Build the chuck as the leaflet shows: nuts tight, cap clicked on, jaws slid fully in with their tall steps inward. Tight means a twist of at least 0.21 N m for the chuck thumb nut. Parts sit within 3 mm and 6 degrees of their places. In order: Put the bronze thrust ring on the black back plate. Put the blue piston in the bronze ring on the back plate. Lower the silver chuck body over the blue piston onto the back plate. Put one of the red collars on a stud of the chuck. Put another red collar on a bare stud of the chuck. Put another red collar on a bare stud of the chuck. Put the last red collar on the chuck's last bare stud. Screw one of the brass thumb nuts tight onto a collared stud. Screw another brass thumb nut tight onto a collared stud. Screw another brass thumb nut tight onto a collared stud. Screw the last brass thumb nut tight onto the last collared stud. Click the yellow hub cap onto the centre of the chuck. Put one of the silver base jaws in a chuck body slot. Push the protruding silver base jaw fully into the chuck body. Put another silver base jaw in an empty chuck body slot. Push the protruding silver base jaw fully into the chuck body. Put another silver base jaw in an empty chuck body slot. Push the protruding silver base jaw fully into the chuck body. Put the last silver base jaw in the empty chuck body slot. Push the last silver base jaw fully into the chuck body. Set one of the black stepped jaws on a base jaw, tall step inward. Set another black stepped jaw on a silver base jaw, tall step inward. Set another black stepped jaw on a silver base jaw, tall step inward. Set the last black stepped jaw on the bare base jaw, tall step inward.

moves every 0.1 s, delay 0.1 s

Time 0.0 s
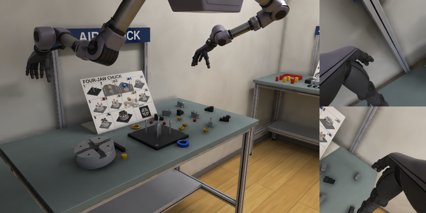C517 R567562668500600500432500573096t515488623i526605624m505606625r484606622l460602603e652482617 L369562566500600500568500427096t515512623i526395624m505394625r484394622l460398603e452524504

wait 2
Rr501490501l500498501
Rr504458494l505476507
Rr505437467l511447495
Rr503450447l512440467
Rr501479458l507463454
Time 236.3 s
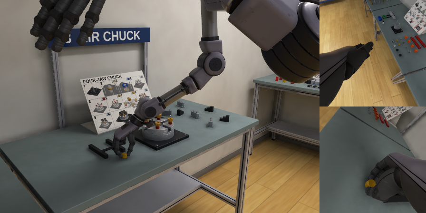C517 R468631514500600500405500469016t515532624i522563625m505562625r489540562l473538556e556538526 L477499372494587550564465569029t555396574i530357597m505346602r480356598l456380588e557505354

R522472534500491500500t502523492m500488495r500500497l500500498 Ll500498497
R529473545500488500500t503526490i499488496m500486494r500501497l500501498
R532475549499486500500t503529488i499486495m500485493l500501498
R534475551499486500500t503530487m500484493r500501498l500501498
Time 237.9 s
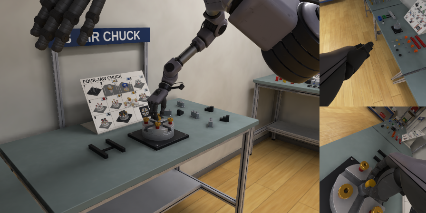C517 R503610569499600499433499426015t515532624i522563625m505562625r488543555l472541550e571501596 L477499372494587550564465569029t555396574i530357597m505346602r480356598l456380588e557505354

R501503500
R501508501501500500500
R500511501
R500510501 Ll500501501
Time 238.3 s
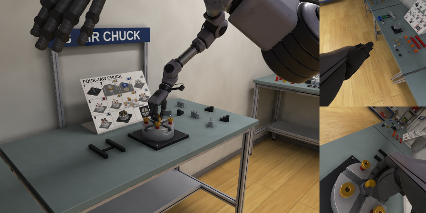C517 R504612569500600500433500426015t515532625i522563625m505562625r488543555l472541550e571503595 L477499372494587550564465569029t555396574i530357597m505346602r480356598l456380588e557505354

R500509500 Ll500498497
R501508500
R501508500t503524491i499489497m500487494
Rt503527489i499488496m500485493
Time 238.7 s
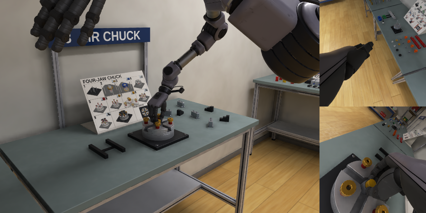C517 R503615569499600500433500426015t515532624i522562625m505561625r488543555l472541550e571505592 L477499372494587550564465569029t555396574i530357597m505346602r480356598l456380589e557505354

Rt504531487i499487495m500485493
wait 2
R502502500
R502498500
R501495500
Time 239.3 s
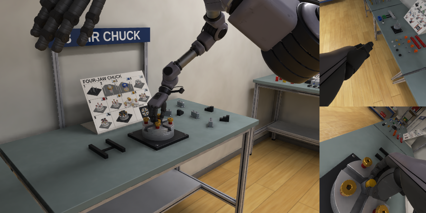C517 R503615569499600500433500426015t515532624i522562625m505561625r488543555l472541550e571505593 L477499372494587550564465569029t555396574i530357597m505346602r480356598l456380588e557505354

R501493499
hold
hold
hold
R500497500
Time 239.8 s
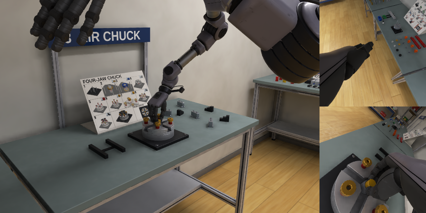C517 R503614569499600501433500426015t515533624i522563625m505562625r488543555l472541550e571505593 L477499372494587550564465569029t555396574i530357597m505346602r480356598l456380588e557505354

R500498500
hold
R501498499
hold
Ll500501501
Rt502523491i499489497m500489495 Ll500498497
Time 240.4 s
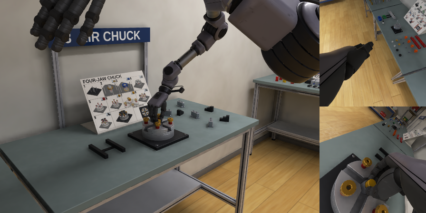C517 R503615569499600500433500426015t515532624i522563625m505562625r488543555l472541550e571505593 L477499372494587550564465569029t555396574i530357597m505346602r480356598l456381589e557505354

Rt501508498i500496499m500496499
Rt500499500i500501500m500501500
R500498500
Ri500501500
Rt500500499i500501500m500500499
Rt500498500i500503500m500502500
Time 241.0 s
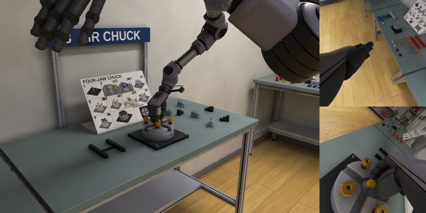C517 R503614569500600500433500426019t515530625i522565625m505564626r488543555l472541550e571505593 L477499372494587550564465569029t555396574i530357597m505346602r480356598l456380588e557505354

Rt500492500i501507500m500506500r500499503l500499503
Rt500489500i501510500m500511499r500497506l501498505
Ri501509500m500508500r500498507l501498506
Rt500496500i500504500m500504500r500499506l500498505
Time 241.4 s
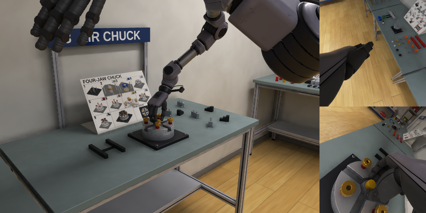C517 R503614569500600500433500426039t515520624i523575625m505574625r489540561l473538555e571505593 L477499372494587550564465569029t555396574i530357597m505346602r480356598l456380588e557505354

Rr500500504l500499504
Ri500498500r500500503
R500499500
R500496500i500499500
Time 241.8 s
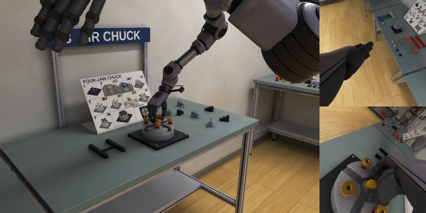C517 R503614569500600500433500426041t515519625i523575625m505574625r489540565l473537559e571505593 L477499372494587550564465569029t555396574i530357597m505346602r480356598l456380588e557505354

R500485501
R501474503500501499500
R502475509500506495500
R504484514500512491500
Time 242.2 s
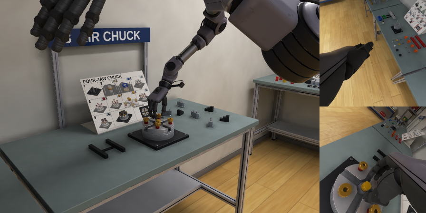C517 R504606571502600501431502428040t515519625i523574625m505574625r489541566l473537559e571496600 L477499372494587550564465569029t555396574i530357597m505346602r480356598l456380588e557505354

R505493521500517488500
R506499527500521486500
R506502530501523485500 Ll500501501
R505503531502525486500 Ll500498497
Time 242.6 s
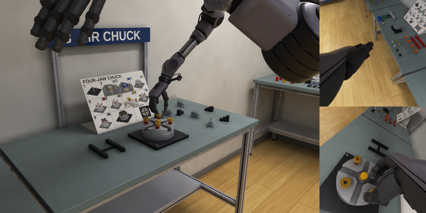C517 R506604579519598498417515446040t515519625i523574625m505574625r489541566l473537559e569492603 L477499372494587550564465569029t555396574i530357597m505346602r480356598l456380588e557505354

R503502531504525487500
R502501532504526488500
R501500532505527490500
R500499533505527492500
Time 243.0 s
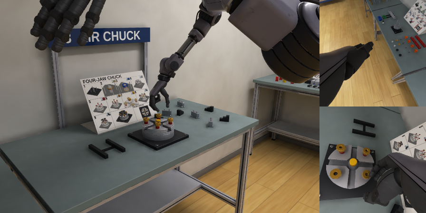C517 R508605592535594493408532479040t515519625i523574625m505574625r489541566l473537559e566489605 L477499372494587550564465569029t555396574i530357597m505346602r480356598l456380588e557505354

R498499534506529494500
R495500537507530496500
R495502540508531497500
R493504544509533499500
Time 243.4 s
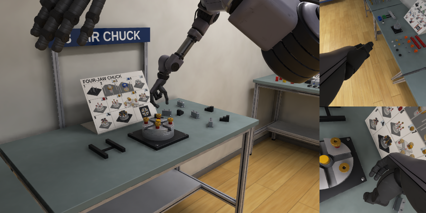C517 R507604606538591485411540520040t515519625i523574625m505574625r489541566l473537559e564488606 L477499372494587550564465569029t555396574i530357597m505346602r480356598l456380588e557505354

R494506548510535501500
R496508547511534502500
R500509544511534503500
R502510542511534504500
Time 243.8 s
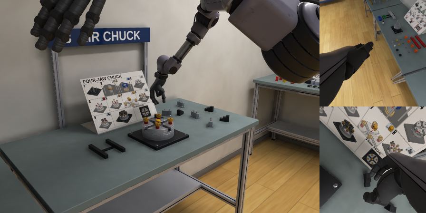C517 R504607625529594482431534565040t515519625i523574625m505574625r489541566l473537559e563492604 L477499372494587550564465569029t555396574i530357597m505346602r480356598l456380588e557505354

R506512540511534505500
R509513536511533505500
R513515531511534505500
R515516526511534505500
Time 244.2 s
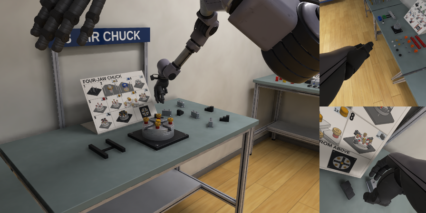C517 R507611642514598485468519593040t515519625i523574625m505574625r489541566l473537559e561502599 L477499372494587550564465569029t555396574i530357597m505346602r480356598l456380588e557505354

R517517521511533505500
R518516515511530505500 Ll500501501
R516514509509525504500 Ll500498497
R512511504507518502500
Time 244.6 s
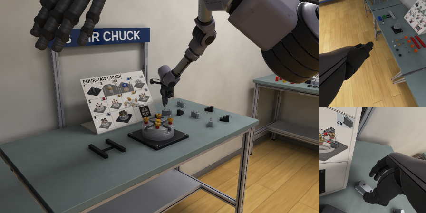C517 R514618651502600497516502599040t515519625i523574625m505574625r489541566l473537559e557514589 L477499372494587550564465569029t555396574i530357597m505346602r480356598l457381590e557505354

R505506501504509501500
R502503499
hold
hold
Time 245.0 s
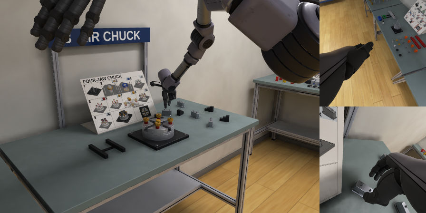C517 R515620651501600501523499597040t515519625i523574625m505574625r489541566l473537559e555516587 L477499372494587550564465569029t555396574i530357597m505346602r480356598l456380588e557505354

hold
hold
R501509500499501500500t500504500i500497500m500496500
R501518501499501501500t500506500i500496500m500495500
R500522500i500496500m500495500
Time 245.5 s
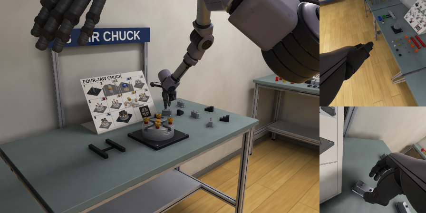C517 R515622652501600500524500597036t515521625i523573625m505572625r489541566l473537559e554517586 L478499372494587550564465569029t555396574i530357597m505346602r480356598l456380588e557505354

R500519500t500505500i500496500m500495500
R500511499t500505500i500496500m500495500
R500504499t500505500i500496500m500495500
Rt500505500i500496500m500495500
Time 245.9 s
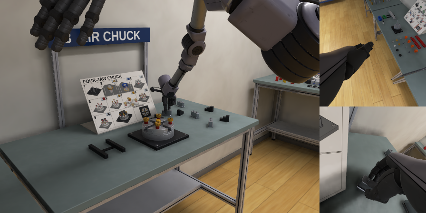C517 R515628651500600499524501597024t515528625i522568625m505566625r489541566l473537559e544523579 L477499372494587550564465569029t555396574i530357597m505346602r480356598l456380588e557505354

Rt500505500i500496500m500495500
R500500500t500505500i500496500m500499500
Rt500500499i500495500
Rt501508498i500497499m500494498
Rt503523491i499490496m500487494r500500498l500500498 Ll500501501
Rt505537483i499484493m500481491r500500497 Ll500498497
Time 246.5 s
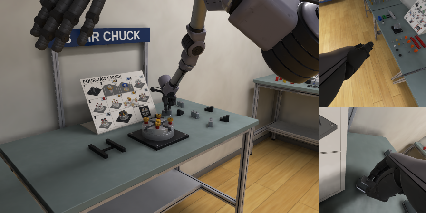C517 R515628652500600500524500597017t515531625i522563626m505563626r489541566l473537559e543523579 L477499372494587550564465569029t555396574i530357597m505346602r480356598l456380588e557505354

Rt505539480i499482493m500480490l500500497
R500498500r500500497
R501490496500498500500r500500497l500500498
R502482489500494500500i498481493l500500498
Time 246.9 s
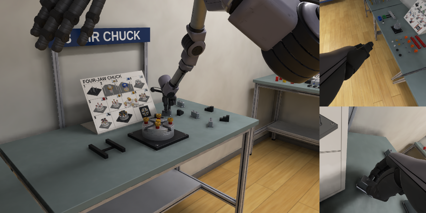C517 R515628651500600500524500597014t514534624i522563625m505562625r489541562l473537556e547522580 L477499372494587550564465569029t555396574i530357597m505346602r480356598l456380589e557505354

R504481475500488500500r500501497l500500498
R505484460499482500500
R506488448499477500500r500501497l500501498
R508490444499474500500
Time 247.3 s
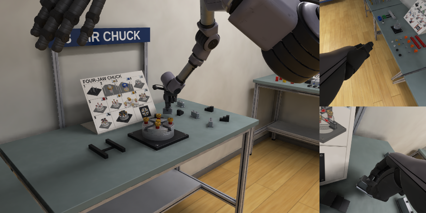C517 R517621639500600500505500600014t515534624i522563625m505562626r488542558l473538554e568514586 L477499372494587550564465569029t555396574i530357597m505346602r480356598l456380588e557505354

R507492441499472501500
R507492439499471501500t506537481r500501499l500501499
R508492440499472501500
R507492442499473500500
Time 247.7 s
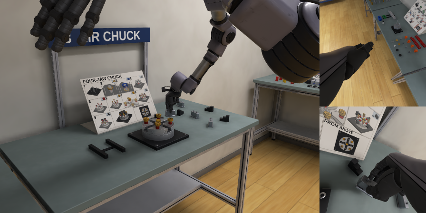C517 R520618615500600500467500594014t515534624i522563625m505562626r488542556l473539552e584509581 L478499372494587550564465569029t555396574i530357597m505346602r480356598l456380588e557505354

R507492447499475500500i498481492l500501499
R505493453499478501500
R504494464499483501500
R503496474499488500500
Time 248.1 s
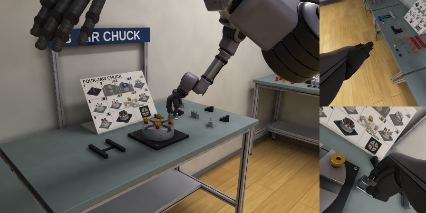C517 R523615594500600500438500578014t515534624i522563625m505562626r488543556l472540551e594507576 L478499372494587550564465569029t555396574i530357597m505346602r480356598l456380588e557505354

R502498486500493500500
hold
hold
Ll500501501
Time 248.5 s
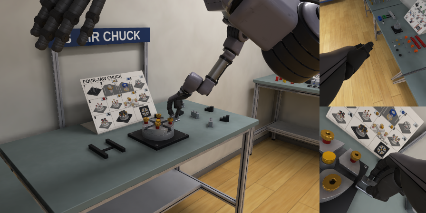C517 R524615589500600500432500573014t515534624i522563625m505562626r488543556l472540551e595507574 L477499372494587550564465569029t555396574i530357597m505346602r480356598l456380588e557505354

R499499500499500500500 Ll500498497
R497499497499499501500
R495500494498499501500
R494500493
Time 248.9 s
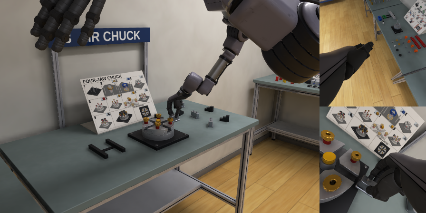C517 R523615589500600499431500573014t515534624i522563625m505562626r488543556l472540551e595507574 L477499372494587550564465569029t555396574i530357597m505346602r480356598l456381589e557505354

R494499494
R496499496
R497499498
hold
